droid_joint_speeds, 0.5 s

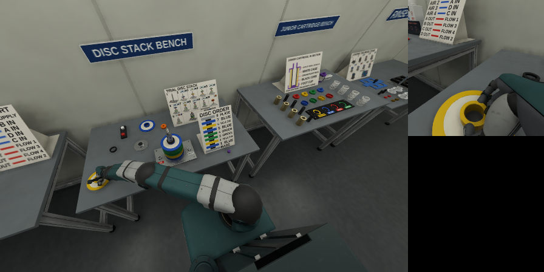R joints -52 89 40 0 52, 532 666 9, -14 60 -79, 97 22 0, 25, tips 17 19 108, 16 74 108, 6 44 69. Torso joints 685. Base. Camera 11 147 850, 58 -21 -79, -34 -94 0

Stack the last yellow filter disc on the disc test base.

[0.03, -0.33, 0.48, -0.14, 0.00, 0.90, 0.001, 0.000, -0.001, 0.000, -0.002, 0.000, 0.000, 0.001, -0.010, 0.000, 0.000, 0.000, 0.000]
